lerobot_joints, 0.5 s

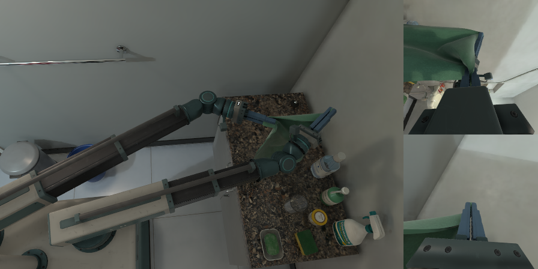R joints 79 122 121 126 -31 31, 315 -983 1368, 58 -76 30, -79 -43 44, 3. L joints -63 220 217 96 -54 5, 317 -791 1315, -46 -89 8, 17 0 99, 3. Torso joints 808. Camera -75 -442 2075, 43 -12 -90, -12 -99 7
{"right_j1.pos": 78.6, "right_j2.pos": 121.7, "right_j3.pos": 120.9, "right_j4.pos": 126.1, "right_j5.pos": -31.2, "right_j6.pos": 30.8, "right_grip.pos": 3, "left_j1.pos": -63.3, "left_j2.pos": 220.0, "left_j3.pos": 216.6, "left_j4.pos": 95.8, "left_j5.pos": -54.2, "left_j6.pos": 5.3, "left_grip.pos": 4, "t1.pos": 808.2}

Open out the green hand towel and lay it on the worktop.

{"right_j1.pos": 80.3, "right_j2.pos": 123.4, "right_j3.pos": 122.6, "right_j4.pos": 136.9, "right_j5.pos": -35.8, "right_j6.pos": 13.2, "right_grip.pos": 1, "left_j1.pos": -64.7, "left_j2.pos": 220.9, "left_j3.pos": 217.5, "left_j4.pos": 105.0, "left_j5.pos": -56.4, "left_j6.pos": 1.2, "left_grip.pos": 0, "t1.pos": 808.2}
